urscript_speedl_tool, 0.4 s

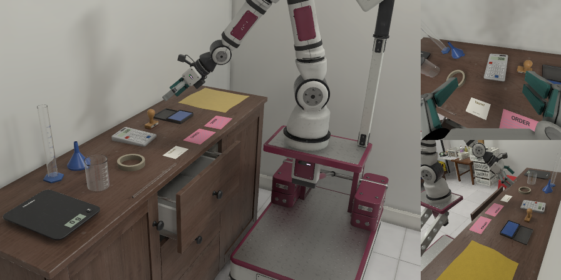R -146 552 1542, -75 66 4, 17 14 98, 120. Camera 741, 0 43 90, 100 -1 0

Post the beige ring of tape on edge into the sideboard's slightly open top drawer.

speedl(in_tool([-0.010, -0.057, 0.034, 0.00, -0.07, -0.05]), a=5)
rq_move(0)
